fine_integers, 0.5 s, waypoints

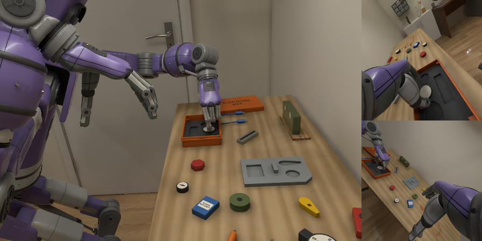R 274 -400 251, 0 0 -100, 100 0 0, 96, tips 15 -12 123, 21 106 124, 4 106 125, -13 107 122. L 522 -68 37, 0 0 -100, 17 99 0, 31, tips 15 -15 125, 15 -78 126, 6 -43 74, -10 -41 66. Base. Camera 307 -918 451, 14 90 -41, 97 -20 -11
27373,-40004,25095,-22213,-22214,0,9600,1493,-1193,12310,2112,10563,12425,394,10616,12531,-1256,10666,12163,52207,-6814,3679,-2670,-31280,49,3059,1492,-1522,12459,1492,-7835,12564,626,-4326,7418,-981,-4068,6555,0,0,0

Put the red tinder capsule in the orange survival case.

27374,-40010,25094,-22216,-22213,1,9600,1493,-1193,12310,2112,10562,12425,393,10616,12531,-1256,10666,12164,51026,-9697,7428,132,-31403,46,3065,1503,-1491,12459,1494,-7857,12565,625,-4400,7349,-985,-4097,6548,0,1,0
